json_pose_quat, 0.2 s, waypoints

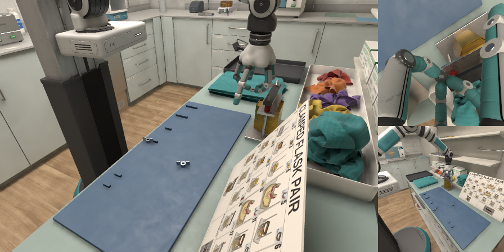R 689 -57 188, -1 3 -100, 100 -7 -1, 16, tips 0 -15 133, 97 -31 142, 10 13 133, -10 13 133, -92 -30 144. Base. Camera 739 -759 496, -31 78 -54, 94 35 -4
{"arm": {"position": [0.689, -0.057, 0.188], "rotation": [0.015, -0.732, -0.681, -0.006], "gripper": 0.016, "thumb": [0.000, -0.015, 0.133], "index": [0.097, -0.031, 0.142], "middle": [0.010, 0.013, 0.133], "ring": [-0.010, 0.013, 0.133], "little": [-0.092, -0.030, 0.144]}, "base": [0.000, 0.000, 0.000]}

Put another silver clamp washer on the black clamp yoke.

{"arm": {"position": [0.730, -0.059, 0.191], "rotation": [0.011, -0.694, -0.720, -0.010], "gripper": 0.001, "thumb": [0.000, -0.008, 0.128], "index": [0.099, -0.032, 0.140], "middle": [0.005, 0.007, 0.128], "ring": [-0.005, 0.008, 0.128]}}
